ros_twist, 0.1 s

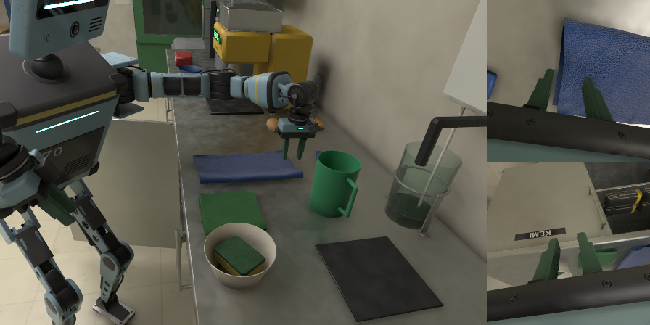R 423 -184 131, 29 37 -89, -78 62 0, 26. L 624 449 49, 0 -2 -100, -72 -69 1, 40. Camera 944 -434 568, -42 74 -52, 85 53 8

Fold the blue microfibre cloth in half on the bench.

right_twist: {linear: {x: 0.000, y: 0.000, z: 0.000}, angular: {x: 0.00, y: 0.00, z: 0.00}}
right_gripper: {position: 0.026}
left_twist: {linear: {x: -0.007, y: 0.009, z: -0.068}, angular: {x: 0.00, y: 0.00, z: 0.00}}
left_gripper: {position: 0.040}
